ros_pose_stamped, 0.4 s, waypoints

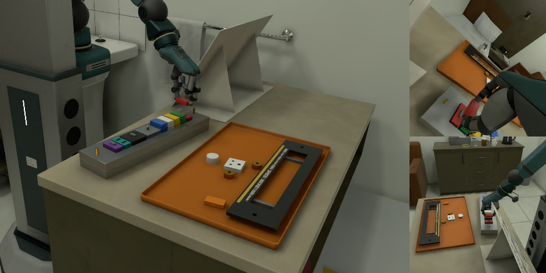R -51 -493 100, -4 2 -100, -19 -98 -1, 22, tips 18 21 124, 15 71 125, 7 45 63. Base. Camera -949 -996 475, 81 39 -43, 46 -89 6
pose: {position: {x: -0.0509, y: -0.4934, z: 0.0996}, orientation: {x: -0.995, y: 0.097, z: 0.019, w: 0.007}}
gripper: {position: 0.0217}
thumb: {thumb_x: 0.0180, thumb_y: 0.0212, thumb_z: 0.1245}
index: {index_x: 0.0150, index_y: 0.0708, index_z: 0.1255}
middle: {middle_x: 0.0066, middle_y: 0.0450, middle_z: 0.0629}
base: {forward: 0.0000, left: 0.0000, turn_left: 0.000}

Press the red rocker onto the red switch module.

pose: {position: {x: -0.0481, y: -0.4920, z: 0.0847}, orientation: {x: -0.995, y: 0.095, z: 0.016, w: 0.004}}
gripper: {position: 0.0078}
thumb: {thumb_x: 0.0185, thumb_y: 0.0452, thumb_z: 0.1180}
index: {index_x: 0.0185, index_y: 0.0479, index_z: 0.1191}
